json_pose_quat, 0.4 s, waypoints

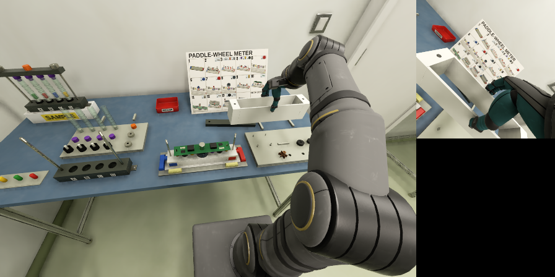R 443 -113 223, 0 0 -100, 100 0 0, 53, tips 12 7 104, 20 72 105, 5 72 105. Base. Head -7 47. Camera 18 149 530, 68 -8 -73, -12 -99 0
{"arm": {"position": [0.443, -0.113, 0.223], "rotation": [0.003, 0.706, 0.709, 0.001], "gripper": 0.053, "thumb": [0.012, 0.007, 0.104], "index": [0.020, 0.072, 0.105], "middle": [0.005, 0.072, 0.105]}, "base": [0.000, 0.000, 0.000], "head": [-0.119, 0.822]}

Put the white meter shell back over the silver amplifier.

{"arm": {"position": [0.405, 0.062, 0.232], "rotation": [0.000, 0.705, 0.709, 0.000], "gripper": 0.038, "thumb": [0.014, 0.029, 0.101], "index": [0.019, 0.061, 0.104], "middle": [0.005, 0.061, 0.103]}}
